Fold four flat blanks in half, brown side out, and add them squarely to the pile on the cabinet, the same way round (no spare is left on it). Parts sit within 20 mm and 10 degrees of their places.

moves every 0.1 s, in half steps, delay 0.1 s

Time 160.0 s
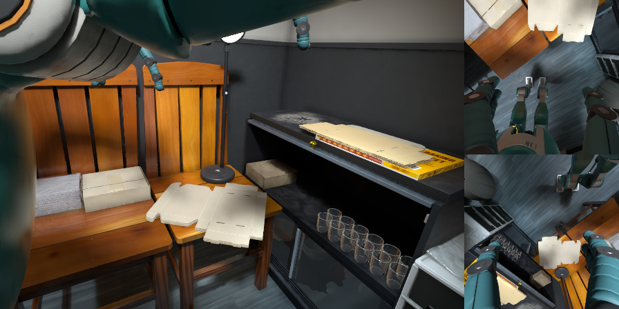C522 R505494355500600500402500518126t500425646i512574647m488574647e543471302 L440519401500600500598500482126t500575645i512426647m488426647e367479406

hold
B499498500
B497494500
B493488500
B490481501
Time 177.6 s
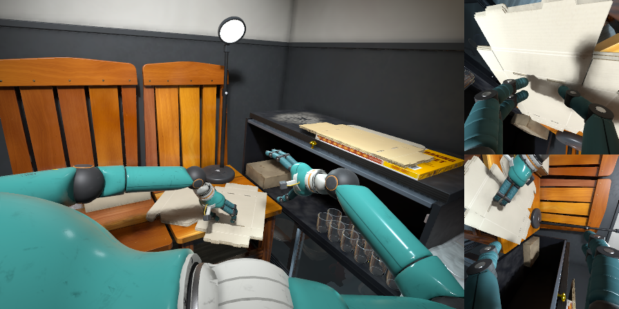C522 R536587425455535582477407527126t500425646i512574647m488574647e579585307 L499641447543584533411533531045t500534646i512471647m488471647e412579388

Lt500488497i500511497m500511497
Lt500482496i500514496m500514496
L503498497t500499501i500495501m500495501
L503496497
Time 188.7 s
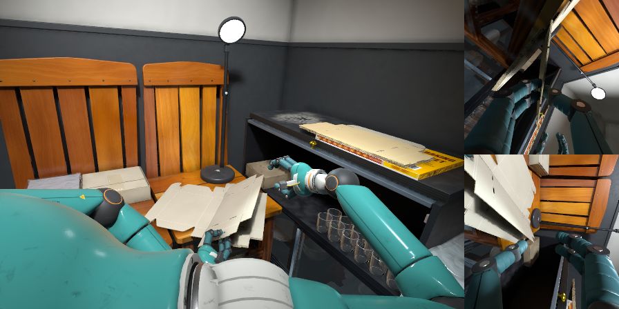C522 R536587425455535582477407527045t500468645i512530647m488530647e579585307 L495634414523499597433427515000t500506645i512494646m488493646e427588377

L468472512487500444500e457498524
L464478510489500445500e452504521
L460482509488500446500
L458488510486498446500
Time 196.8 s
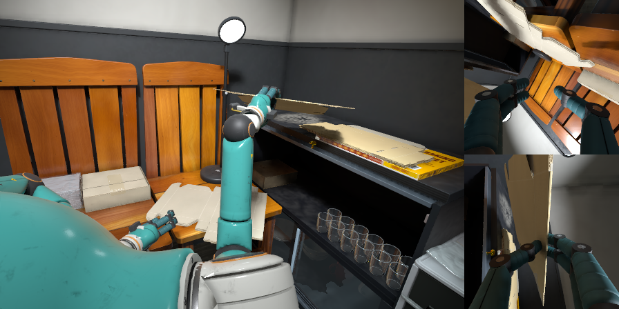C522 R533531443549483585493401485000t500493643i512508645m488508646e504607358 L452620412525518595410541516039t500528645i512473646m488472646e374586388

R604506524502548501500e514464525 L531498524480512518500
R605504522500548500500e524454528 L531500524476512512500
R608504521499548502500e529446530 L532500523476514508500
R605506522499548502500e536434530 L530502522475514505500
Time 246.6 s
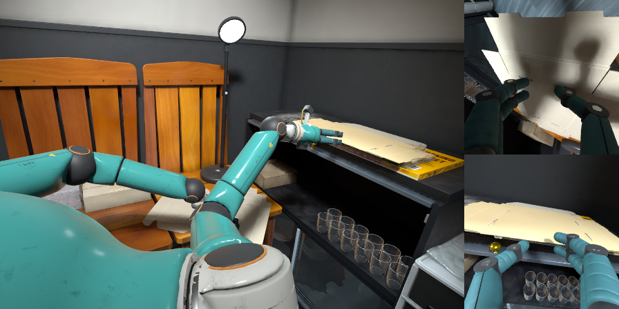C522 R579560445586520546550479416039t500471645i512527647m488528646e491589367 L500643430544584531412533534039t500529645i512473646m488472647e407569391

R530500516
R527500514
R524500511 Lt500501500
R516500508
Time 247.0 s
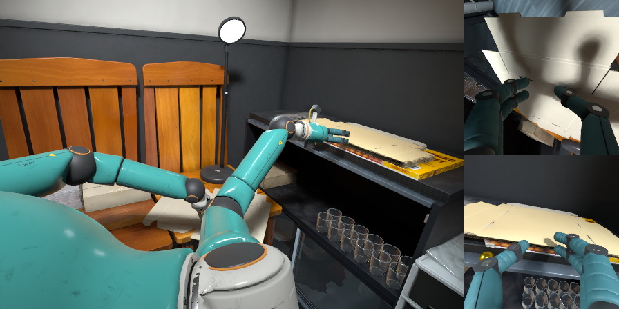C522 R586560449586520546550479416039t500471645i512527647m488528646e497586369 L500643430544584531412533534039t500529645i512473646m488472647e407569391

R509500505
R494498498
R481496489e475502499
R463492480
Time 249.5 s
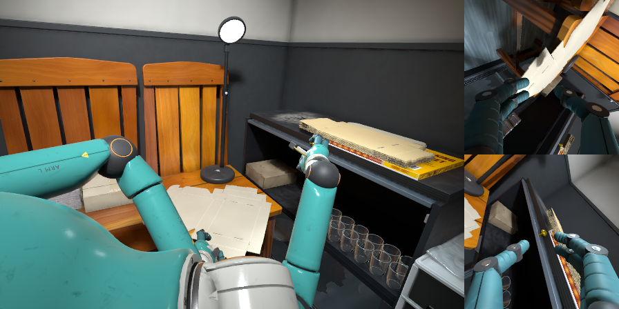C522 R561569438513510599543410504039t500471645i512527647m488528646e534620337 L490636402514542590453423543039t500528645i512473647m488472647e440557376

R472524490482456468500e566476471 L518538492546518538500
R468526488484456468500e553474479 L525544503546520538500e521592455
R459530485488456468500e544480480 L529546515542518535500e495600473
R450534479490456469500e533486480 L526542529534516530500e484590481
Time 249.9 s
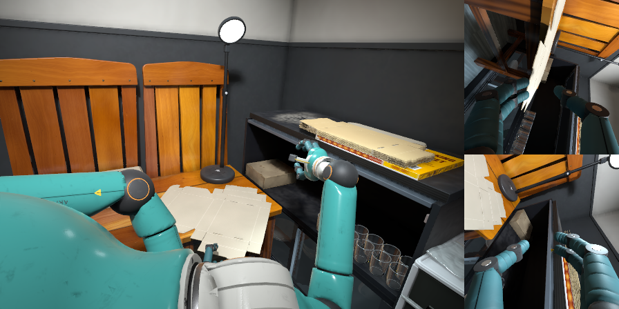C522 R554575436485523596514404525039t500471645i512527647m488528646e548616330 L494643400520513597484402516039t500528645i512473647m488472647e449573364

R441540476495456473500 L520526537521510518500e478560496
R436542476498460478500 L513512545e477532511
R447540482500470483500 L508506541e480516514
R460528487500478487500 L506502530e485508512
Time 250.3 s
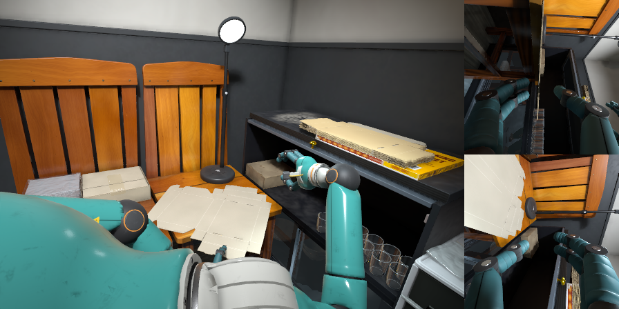C522 R541584430461532586485405529039t500471645i512527647m488528646e553615326 L499649408526499597499400499039t500528645i512473647m488472647e445587363

R477514492500486494500 L503500516500502500500
L500502504
hold
hold
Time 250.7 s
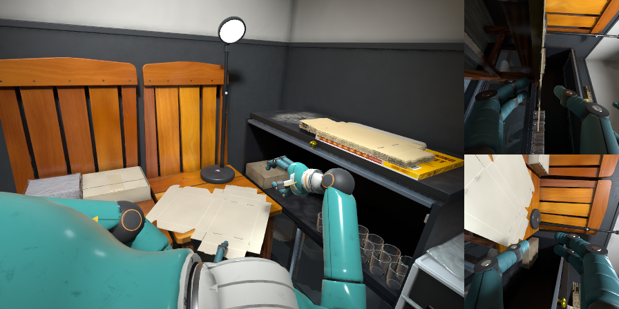C522 R535588428454534582476406526039t500471645i512527647m488528646e552616324 L500649412526499596499400499039t500528645i512473647m488472647e443588364

Rt500497500i500503500m500503500 Lt500496500i500504500m500505500
Lt500495500i500505500
Lt500495500i500505500m500505500
Lt500495500i500505500m500505500
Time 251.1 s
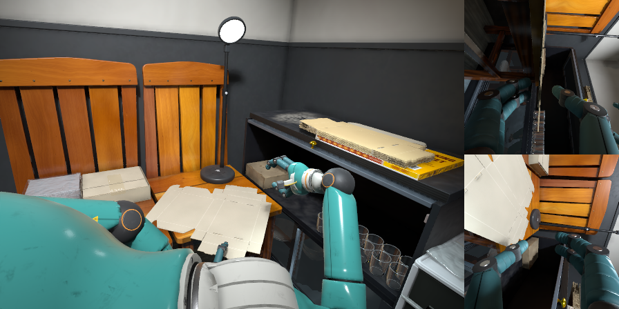C522 R535588428454534582476406526044t500469645i512530647m488530646e552616325 L500649412526499596499400499032t500525645i512476646m488476647e443588364

Lt500495500i500505500m500505500
Lt500495500i500505500m500505500
Lt500495500i500505500m500506500
Lt500495500i500505500m500505500
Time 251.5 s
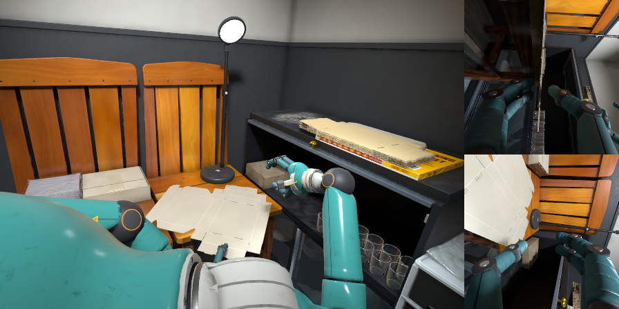C522 R535588428454534582476406526045t500469645i512530647m488530646e552616325 L500649412526499596499400499020t500519645i512482647m488482647e443588364

Lt500495500i500505500m500506500
Lt500495500i500505500m500506500
Lt500495500i500505500m500506500
Lt500495500i500505500m500506500
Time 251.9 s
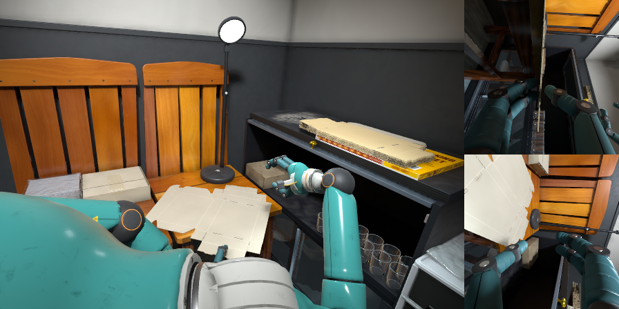C522 R535588429454534582476406526045t500469645i512530647m488530646e552616325 L500649412526499596499400499008t500513645i512488647m488489647e443588364

Lt500495500i500505500m500506500
Lt500495500i500505500m500505499
L500498500499500497500t500499500i500501500m500502499
L500490500497500486500t500492496i500506497m500508496e490500511
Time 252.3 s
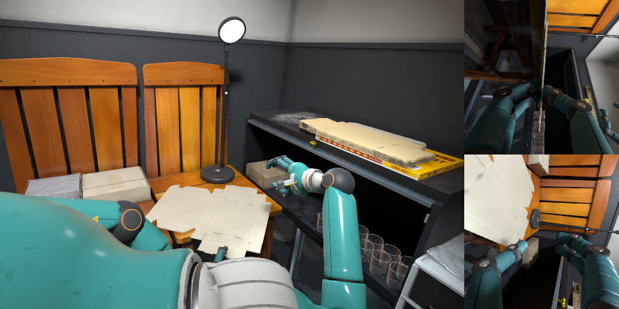C522 R535588428454534582476406526045t500469645i512530647m488530647e552616325 L500649412526499596499400499000t500508646i512492647m488492648e443588364

L500480500493500472500t500484491i500512494m500515493e479500522
L495472502489500460500t500478487i500516492m500519490e466502534
L490464503486500450500i500514493m500519490e463494537
L486460503486500446500i500515493m500520490e469486533
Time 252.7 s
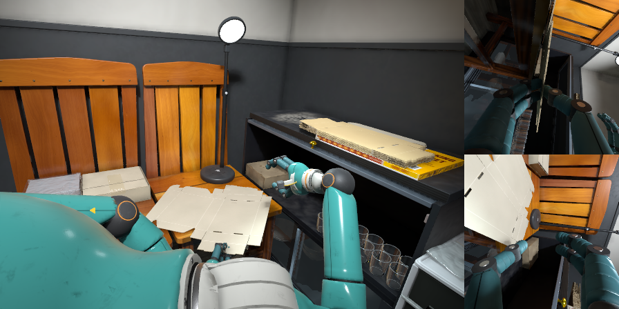C522 R535588429454534582476406526045t500469645i512530647m488530646e552616325 L499645412526499597475403506000t500507645i512494646m488493647e439588369

L484458503487500444500e471482532
L479462505486500446500
L476466508486500446500
L471468509486500446500
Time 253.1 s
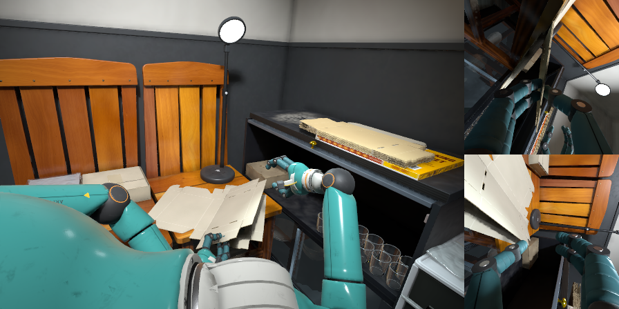C522 R535588429454534582476406526045t500469645i512530647m488530646e552616325 L495636413526500597438423516000t500507645i512495646m488493647e431585376

L469472510486500446500
L466478511486500446500e457498524
L464482512487500444500e454500521
L462486511487500444500e450508520
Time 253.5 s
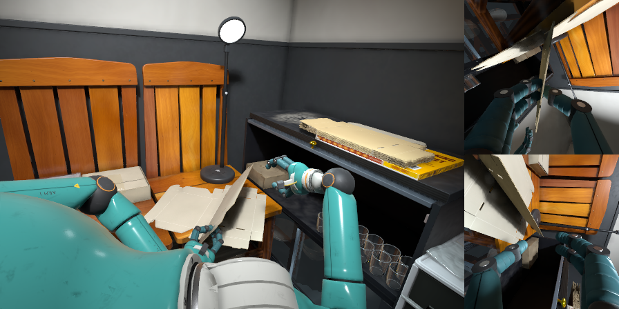C522 R535588428454534582476406526045t500469645i512530647m488530646e552616325 L488630415526499597413457523000t500507645i512495646m488493647e421583383

L459490513484500445500e446512518
L459496513485500448500e444514513
L457498512486500446500e445518510
L458504510486500446500e447522506
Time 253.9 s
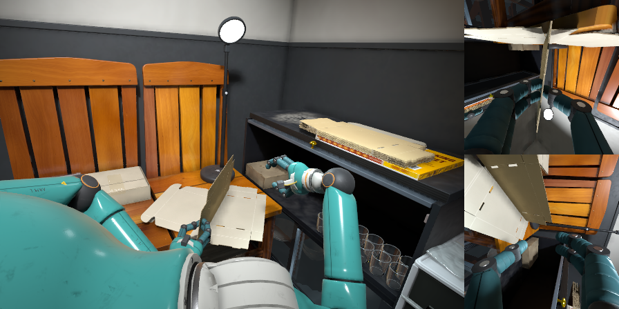C522 R535587428454534582476406526045t500469645i512530647m488530646e552616325 L479627417525499597403499525000t500507645i512495646m488493647e409585387

L460510511484500445500e445524503
L462512511486500446500e448524498
R497502501 L462518511485500448500e449528494
R487516506500498500500 L462524509485500448500e452530493
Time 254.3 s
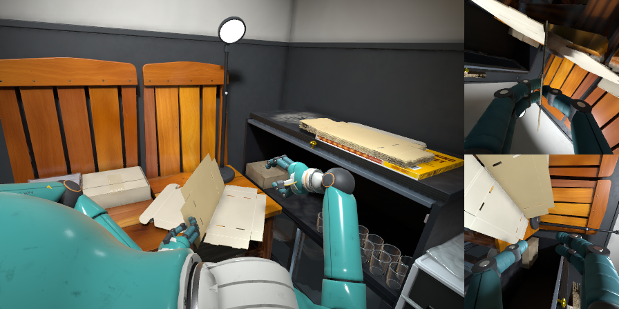C522 R535587428454534582476406526045t500469645i512530647m488530646e552616325 L470629420525500597412542523000t500507645i512494646m488494646e397590387

R475532510500494500500 L465528508486500446500e455532490
R467544513500492500500 L469530508484500445500e459530485
R460550515498490499500 L474526507483502447500e461526485
R457554518497488501500 L481514506483508449500e454512491
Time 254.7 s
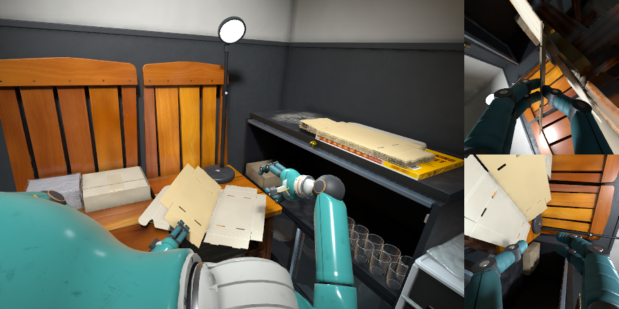C522 R529595431450535579475407525045t500469645i512530647m488530646e550618325 L462635421525501597437576516000t500507645i512494646m488495646e387597385

R456558520499488502500 L483504505479516452500i500516491m500517491e445496499
R455558517500488500500 L485496505477520453500e440486501
R456560516500488500500 L485496505478520451500e439488497
R456558516500488500500 L485494505478518451500e443488494
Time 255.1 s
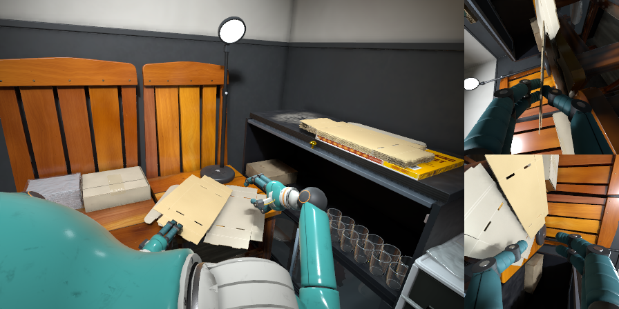C522 R519608435443535574473407524045t500469645i512530647m488530647e544622326 L459636422537504593471596507000t500507645i512494646m488494646e376597384

R455558517500488500500 L484496503477518453500e445490492
R455556517499490502500 L486498503478520451500e450490490
R457556514497490501500 L485498505478518451500e455492490
R464546510498490499500 L488498504480516461500
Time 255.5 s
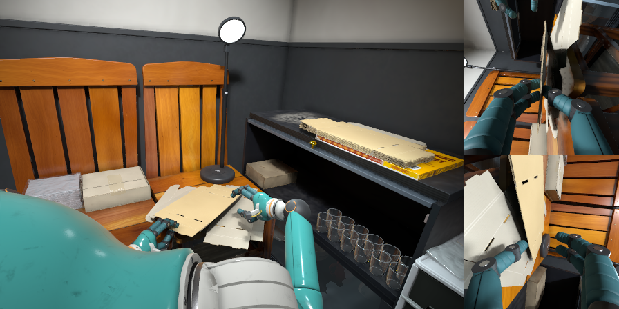C522 R509621438436535569472406521045t500469645i512530647m488530646e538625328 L456635423551503586509599491000t500507645i512494646m488494646e364595382

R474536507500494500500 L491500501487512472500
R485520505500496500500 L496500500493506485500
L499500502498502495500
hold
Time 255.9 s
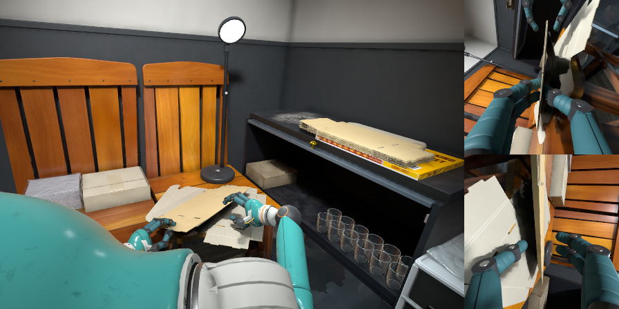C522 R504627440433535565471406520045t500469645i512530647m488530646e534625329 L454635423557501582525595481000t500507645i512494646m488494646e358595380

L500500500
R497500501t500504500i500496500m500496500
R484510513497502501500t500505500i500495500m500495500
R469518525496504505500t500505500i500495500m500495500
R466520528496504505500t500505500i500495500m500495500
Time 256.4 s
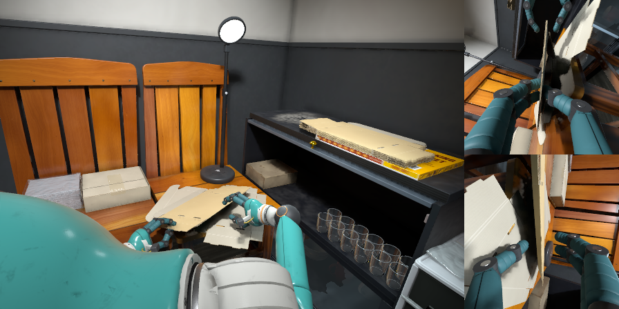C522 R502628441433535565472407521039t500471645i512527647m488528646e533625330 L454635424557501582525595482000t500507645i512494646m488494646e358595380

R469518525497504503500t500505500i500495500m500495500
R476516523t500505500i500495500m500495500
R480512520t500505500i500495500m500495500
R487506512t500505500i500495500m500495500
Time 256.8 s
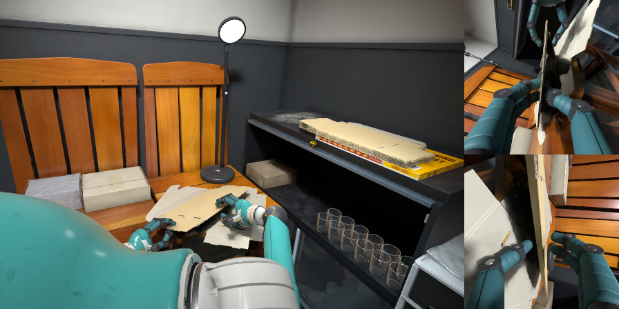C522 R496632446434535566475406524027t500477645i512522647m488522646e528625334 L454635423557501582525595482000t500507645i512494646m488494646e358595380

R497502503t500505500i500495500m500495500
Rt500505500i500495500m500495500
Rt500505500i500495500m500495500
R500500500t500505500i500495500m500495500
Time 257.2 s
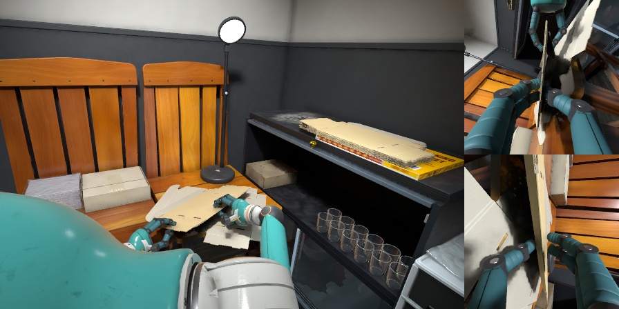C522 R494633448434535566475406524016t500484645i512516647m488516647e527624336 L454635424557501582525595482000t500507645i512494646m488494646e358595380

Rt500505500i500495500m500495500
Rt500505500i500495500m500495500
Rt500501500i500499500m500499500
Rt500509496i500493497m500494497
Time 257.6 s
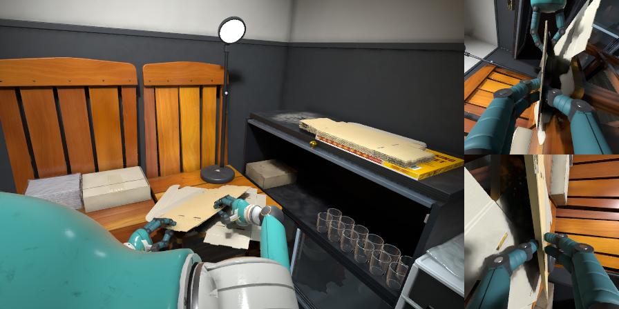C522 R494633448434535566475406524007t500488646i512511647m488512647e527624336 L454635424557501582525595482000t500507645i512494646m488494646e358595380

Rt500517491i500487494m500487494
Rt500522487i500483491m500483491
Rt500520489m500485493 Li500514493m500519491
Ri500486494
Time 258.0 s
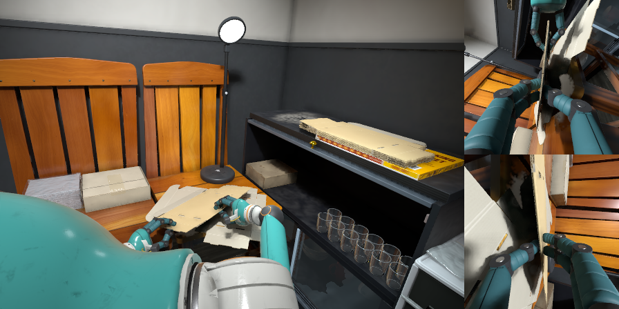C522 R494633448434535566475406524000t500492644i512507645m488507645e527624336 L455635423557501582525595482000t500507645i512494646m488494647e358595380

Rt500519490 Lt500484491i500511495m500515493
L499500497t500494498i500504499m500505498
L496498494t500501500i500499500m500499500
L486496480t500502500i500498500m500498500
L475494465t500503499i500497499m500497499
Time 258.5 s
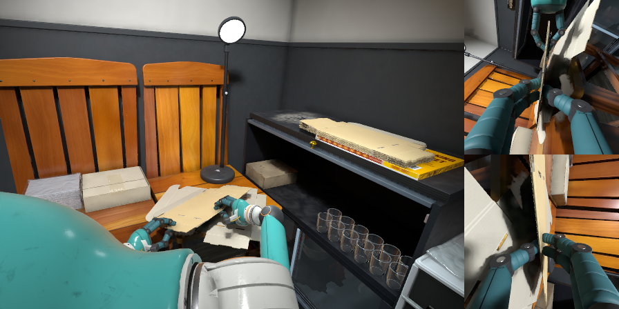C522 R494633448434535566475406524000t500493644i512507645m488507645e527624336 L454635423557501582525595482000t500509645i512493646m488492647e358595380

L467494451t500503499i500496499m500496499e471496487
R500496500 L464494448t500512500i500488500m500488500e471496487
R500478496507504505500 L466492460t500520501i500480501m500481500e471494487
R498458493513508511500 L469490474t500525501i500477501m500475500
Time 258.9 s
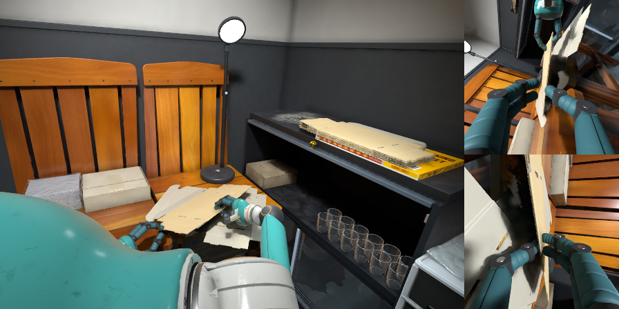C522 R494632448434534567475406524000t500492644i512507645m488507645e527624336 L447634412557501582525595481015t500517645i512485646m488484647e351594377

R496440488519510518500 L472484483t500527500i500474501m500475500
R495426485524514522500 L475486487t500520500i500479500m500479500
R497418484525516520500 L476486489i500486500
R499414485523516517500i500484492m500485493 L480486490
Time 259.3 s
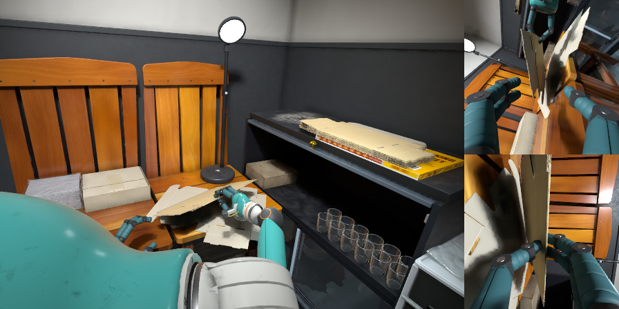C522 R493617445438515577490401510000t500493644i512508646m488508645e524629330 L440630408557501582525595482073t500546646i512457647m488456647e345591375

R503412486520518514500e470516484 L489492494
R509410488515520512500e467512492 L496498499
R510408491512522509500e467506503
R510404491511524506500e464500510
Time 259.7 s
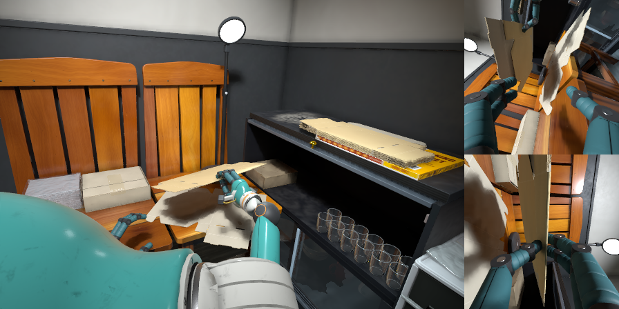C522 R495597443449498586500400498000t500494644i512508646m488508645e518632326 L438629407557501582525595482079t500549646i512453647m488453647e342590374

R510402491509526503500e458494521
R512398492509526503500e450488531
R512400492508526503500e447482538
R512398492506526502500e445474546
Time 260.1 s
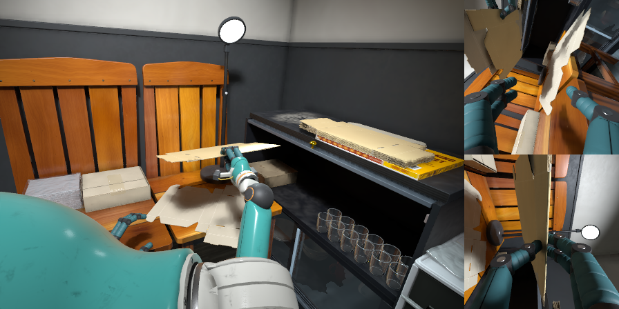C522 R498575441467491594502400491000t500494644i512508646m488508646e509631331 L438629407557501582525595482079t500549646i512453647m488453647e343590374

R513400494506528502500
R513402494506528500500
R515402493506530500500
R520402492506532502500
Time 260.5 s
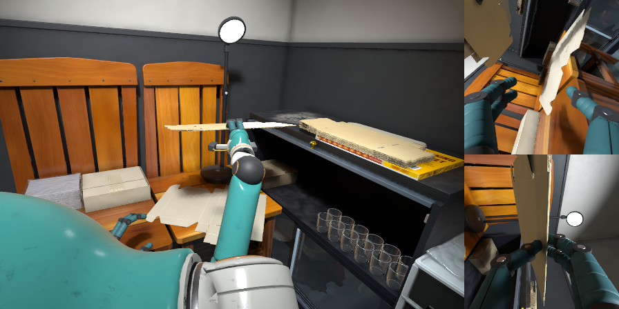C522 R501553439487487598500401486000t500494644i512508646m488508646e497624341 L438629407557501582525595482079t500549646i512453647m488453647e343590374

R532412499504536501500
R551422506504542501500
R569440511504546501500e463450535
R581458513504550501500t500516491
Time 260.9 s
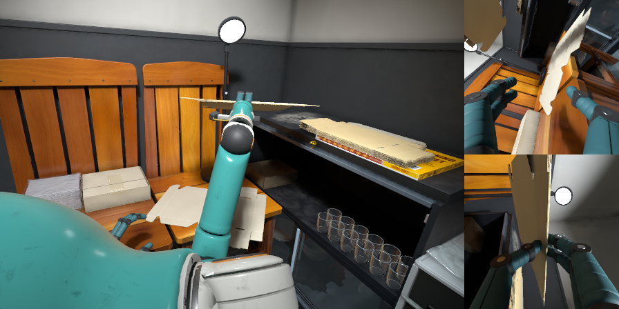C522 R511534440516483597497401484000t500494644i512508646m488508646e488612352 L438629407557501582525595482079t500549646i512453647m488453647e343590374

R592478517502550501500
R599492520502548501500
R601500520502546501500
R600504522500546500500
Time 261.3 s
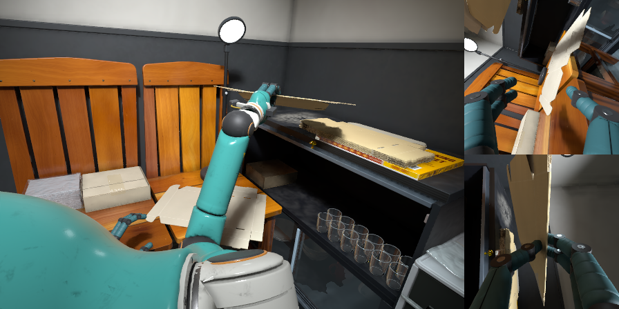C522 R533529443550483585493402484000t500494643i512508646m488508646e485604358 L438629407557501582525595482079t500549646i512453647m488453647e343590374

R600506522500546500500
R600506522499546502500
R599506522499544502500
R599508522500544500500
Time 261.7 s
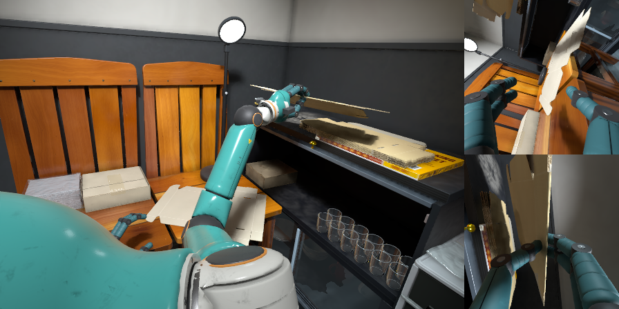C522 R555530448576484563489401488000t500494643i512508646m488508646e487595364 L438629407557501582525595482079t500549646i512453647m488453647e343590374

R600510524500544500500
R598508524502544501500
R583504518502536501500
R562502510500526500500
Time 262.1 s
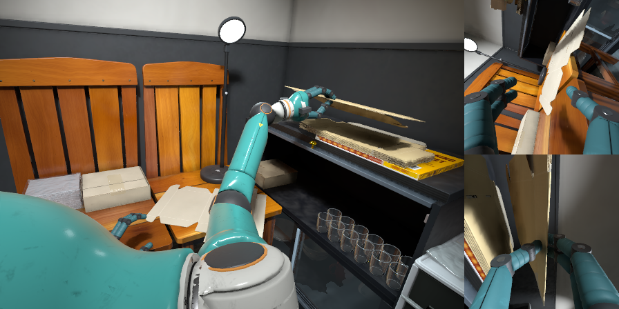C522 R577532452592484535486401491000t500494643i512508646m488508646e501583371 L438629407557501582525595482079t500549646i512453647m488453647e343590374

R532502506499514502500
hold
hold
hold
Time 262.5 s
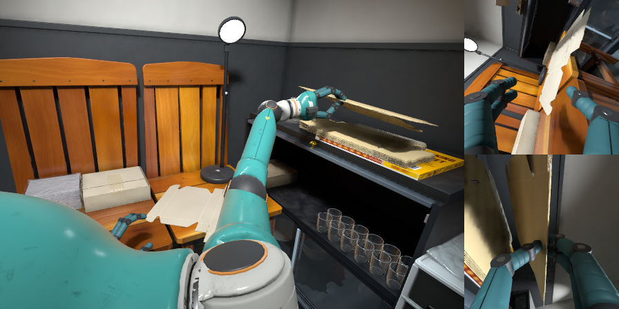C522 R583532453595485526486401493000t500494643i512508646m488508646e509574373 L438629407557501582525595482079t500549646i512453647m488453647e343590374

hold
hold
R500516500
R502534501497498503500i500483491m500484492
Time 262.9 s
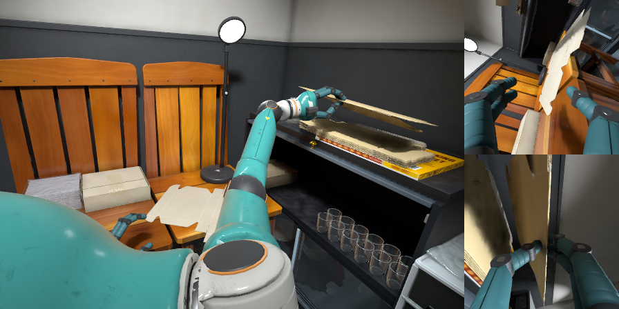C522 R583532453595485526486401493000t500494643i512508646m488508646e509574373 L438629407557501582525595482079t500549646i512453647m488453647e343590374

R502550501495498507500
R503558499497498508500
R503562499497498508500
R503564499495498507500
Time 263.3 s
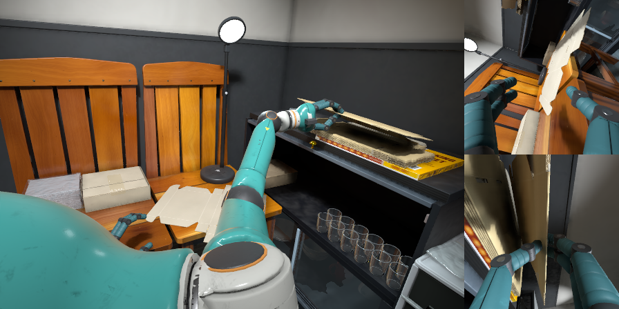C522 R584544453595490528491400495000t500494643i512508646m488508646e508580372 L438629407557501582525595482079t500549646i512453647m488453647e343590374

R500556500495498507500
R502548501495498507500
R502538501495500509500
R502532501495500509500
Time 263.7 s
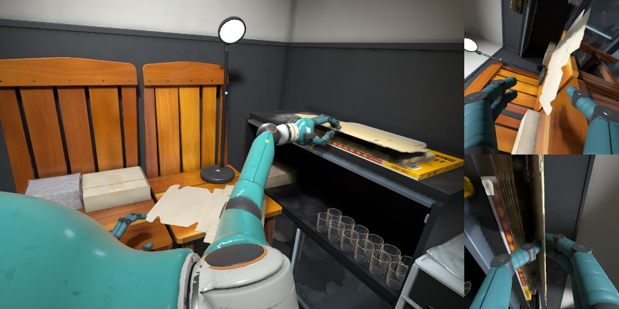C522 R584556453595496530497400499000t500493644i512507646m488508645e507586370 L438629407557501582525595482079t500549646i512453647m488453647e343590374

R500526500497500509500
R500520500497500508500
hold
hold
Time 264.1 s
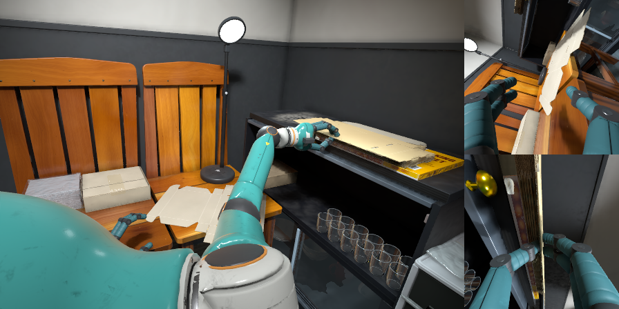C522 R584561453595503530502400501000t500493644i512507645m488507645e506587369 L438629407557501582525595482079t500549646i512453647m488453647e343590374

R500502500
hold
Rt500513494i500488494m500489495
Rt500504498i500496498m500496498
